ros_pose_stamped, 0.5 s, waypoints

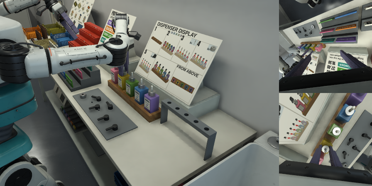R 574 -153 946, 0 0 -100, -99 -10 0, 31. L 540 174 1090, 21 -60 -77, 41 77 -48, 128. Base. Camera -178 -895 1445, 66 55 -51, 64 -77 0
right_pose: {position: {x: 0.5739, y: -0.1531, z: 0.9464}, orientation: {x: 0.743, y: -0.669, z: -0.001, w: 0.000}}
right_gripper: {position: 0.0308}
left_pose: {position: {x: 0.5396, y: 0.1737, z: 1.0903}, orientation: {x: 0.171, y: 0.926, z: -0.291, w: 0.168}}
left_gripper: {position: 0.1280}
base: {forward: 0.0000, left: 0.0000, turn_left: 0.000}

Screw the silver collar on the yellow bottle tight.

right_pose: {position: {x: 0.5738, y: -0.1534, z: 0.9460}, orientation: {x: 0.511, y: -0.859, z: 0.000, w: 0.000}}
right_gripper: {position: 0.0006}
left_pose: {position: {x: 0.5396, y: 0.1740, z: 1.0902}, orientation: {x: 0.171, y: 0.926, z: -0.291, w: 0.168}}
base: {forward: -0.0001, left: 0.0001, turn_left: 0.000}
